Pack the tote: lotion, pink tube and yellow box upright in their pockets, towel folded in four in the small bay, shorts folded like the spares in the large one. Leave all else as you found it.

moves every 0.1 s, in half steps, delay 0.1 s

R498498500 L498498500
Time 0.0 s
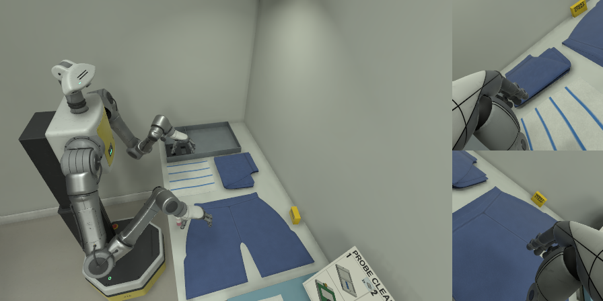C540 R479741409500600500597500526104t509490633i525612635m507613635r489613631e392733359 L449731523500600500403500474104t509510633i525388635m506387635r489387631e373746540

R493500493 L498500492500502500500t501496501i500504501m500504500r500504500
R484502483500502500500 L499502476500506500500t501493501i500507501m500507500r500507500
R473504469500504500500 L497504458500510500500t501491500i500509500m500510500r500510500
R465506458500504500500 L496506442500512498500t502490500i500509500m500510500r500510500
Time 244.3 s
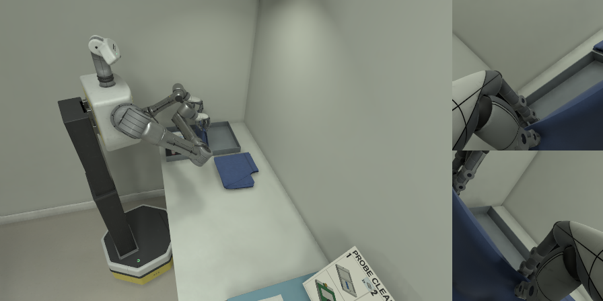C540 R476732587514599504580486558004t515531634i524550634m504552636r488552631e477704488 L462733636514599504405514473004t516467634i526448635m506446637r489448632e358725600

R502500498t504535486 L500500498500500502500t504464485
Rt504535486 Lt504464485
Rt504535486 Lt504464485
Rt504535486 Lt504464485
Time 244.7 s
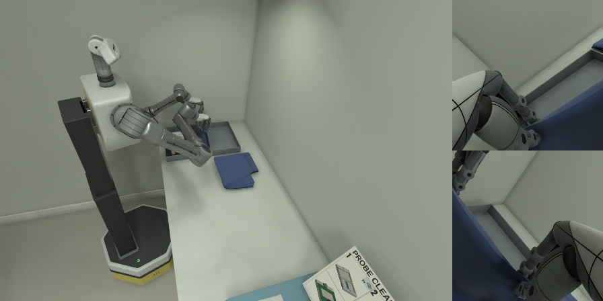C540 R477733587513599504580487558004t515531634i524550634m504552636r488552631e477705488 L462734636512599504405513473004t516467634i526448635m506446637r489448632e359725600

Rt504535486 L500498498t504464485
Rt504535486 Lt504464485
Rt504535486 Lt504464485
Rt504535486 Lt504464485
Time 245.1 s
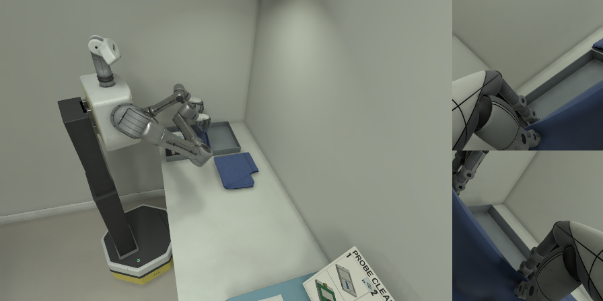C540 R477733587513599504580487558004t515531634i524550634m504552636r488552631e477705488 L463734636513599504405513473004t516467634i526448635m506446637r489448632e359725600

Rt504535486 Lt504464485
Rt504535486 Lt504464485
R500498498500502502500t504535486 L500496498t504464485
R504498497499506504500t504535486 L504496499499500504500t504464485
R508500498499510506500t504535486 L508498500497500507500t504464485
R512500500500514508500t504535486 L513498502498500509500t504464485
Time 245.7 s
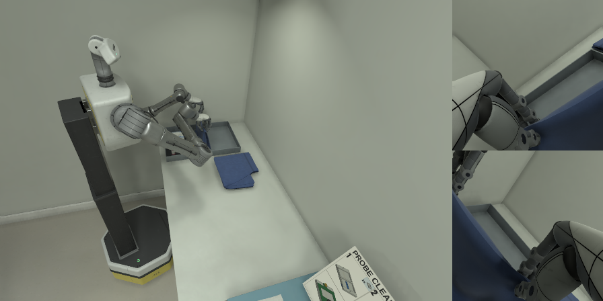C540 R477733587512599503582489557004t515531634i524550634m504552636r488552631e477705488 L463734636511599503405512473004t516467634i526448635m506446637r489448632e360724601

R514500499498516509500t504535486 L513498502498500509500t504464485
R515498501498516509500t504535486 L513498502498500511500t504464485
R513498502498516511500t504535486 L511500502498500511500t504464485
R513498502498516511500t504535486 L511498502498500509500t504464485
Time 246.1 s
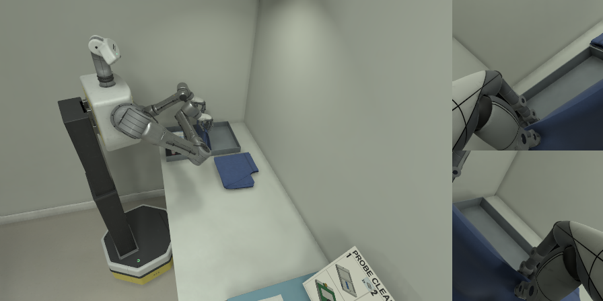C540 R480733588505600501588495547004t515531634i524550634m504552636r488552631e475705491 L465734637505600501404505472004t516467634i526448635m506446637r489448632e365722603

R510498500498514509500t504535486 L510498500498500509500t504464485
R506498499499510504500t504535486 L508498498499500506500t504464485
R504498497500506502500t504535486 L505496497t504464485
Rt504535486 Lt504464485
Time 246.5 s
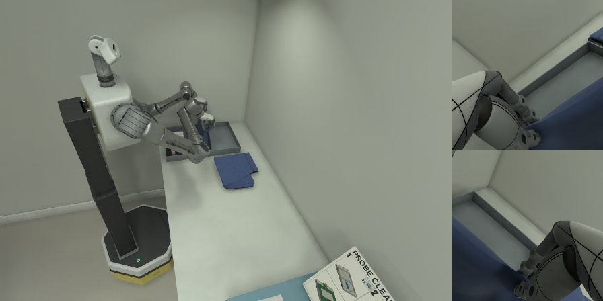C540 R482733589499600500592501538004t515531634i524550634m504552636r488552631e473705494 L467735638499600500404499473004t516467634i526448635m506446637r489448632e369719605

Rt504535486 Lt504464485
Rt504535486 Lt504464485
Rt504535486 Lt504464485
Rt504535486 Lt504464485
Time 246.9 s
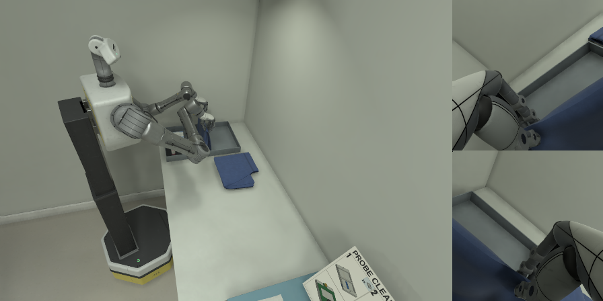C540 R482733588499600500593501537004t515531634i524550634m504552636r488552631e473705494 L468734638499600500404499472004t516467634i526448635m506446637r489448632e369719605

Rt504535486 Lt504464485
Rt504535486 Lt504464485
Rt504535486 Lt504464485
R504498499t504535486 L504498499t504464485
R510500500t504535486 L510500500t504464485
R517502503t504535486 L519502502t504464485
R523504503t504535486e511488504 L525504503t504464485
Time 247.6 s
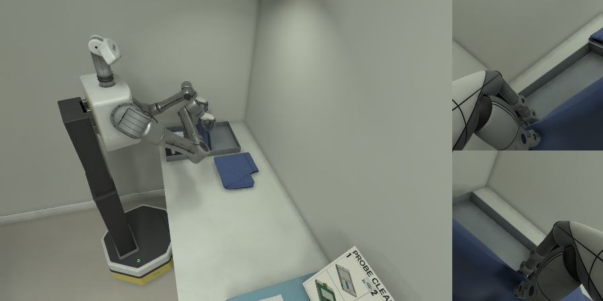C540 R483734589499600500593501537004t515531634i524550634m504552636r488552631e474705494 L469735638499600500404499473004t516467634i526448635m506446637r489448632e370719606

R529506504t504535486e513486503 L529504504t504464485
R532506506t504535486e511488504 L531504504t504464485
R532504508t504535486 L532504506t504464485
R530504506t504535486 L532504506500500500500t504464485
